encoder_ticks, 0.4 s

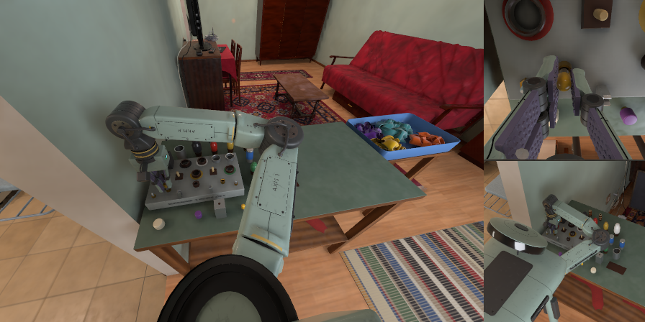R joints 34 97 -77 117 -77 98 -93, 607 183 84, 1 0 -100, -3 -100 0, 12. Torso joints 617. Base. Camera 235 -15 528, 69 -13 -71, -18 -98 0
2431,3156,1176,3379,1166,3165,988,12,617,0,0,2048

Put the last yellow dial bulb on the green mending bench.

2434,3176,1165,3377,1181,3148,711,9,616,0,0,2048
